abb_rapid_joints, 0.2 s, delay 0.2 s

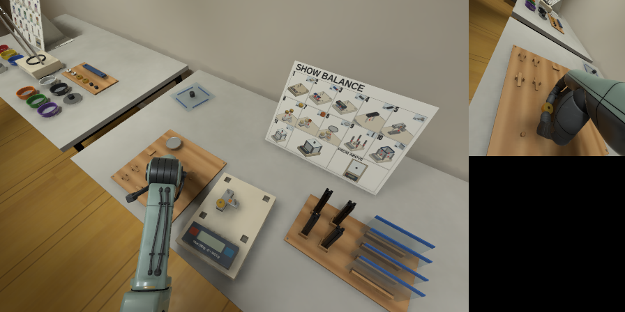R joints -53 17 87 16 -71 -27, 382 520 2, 0 0 -100, 19 98 0, 9, tips 22 36 129, 24 74 131, 8 53 78, -13 50 69. Torso joints 597. Base. Camera 347 68 661, 34 50 -79, 80 -60 -3
MoveAbsJ [-53.2,17.1,87.0,15.9,-70.9,-26.6], vmax, fine, tool0;
g_MoveTo 9.0;
Set_thumb [22.2,35.6,128.6];
Set_index [23.7,74.4,130.5];
Set_middle [8.4,53.0,77.9];
Set_ring [-13.3,50.3,69.4];
Set_torso [596.6];
Set_base [0.0,0.0,0.0];

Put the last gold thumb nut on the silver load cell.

MoveAbsJ [-53.2,17.4,89.4,15.7,-73.5,-25.8], vmax, fine, tool0;
g_MoveTo 5.2;
Set_thumb [22.2,37.7,127.5];
Set_index [23.7,71.2,129.1];
Set_middle [8.4,53.1,77.8];
Set_ring [-13.3,50.1,69.8];
Set_base [0.1,0.0,0.0];
